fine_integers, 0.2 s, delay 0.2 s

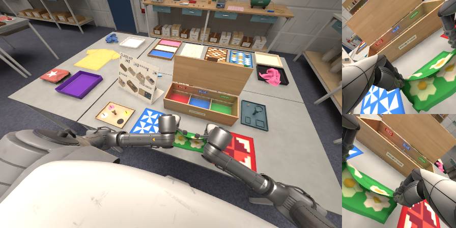R 460 -75 102, -7 -1 -100, 100 4 -7, 0, tips 17 44 134, 24 54 136, 7 54 135, -12 51 132. L 451 118 102, -7 0 -100, -100 -5 7, 0, tips 18 -46 135, 24 -54 136, 6 -52 135, -11 -51 132. Base. Head 20 54. Camera 123 25 743, 54 20 -82, 34 -94 0
45974,-7544,10154,-21377,-22349,818,0,1738,4372,13445,2442,5411,13570,692,5438,13526,-1168,5148,13161,45103,11755,10172,22357,-21347,-704,0,1762,-4554,13512,2375,-5375,13557,590,-5205,13538,-1132,-5095,13156,0,0,0,3507,9507

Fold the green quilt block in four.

45019,-7515,13277,-21128,-22090,1287,0,1973,6717,12422,2130,3980,12964,583,4896,13185,-1169,5227,13151,44169,11714,13309,22073,-21061,-1232,0,2062,-6754,12612,2120,-3969,13017,563,-4534,13173,-1133,-5090,13157,-19,20,5,3507,9506
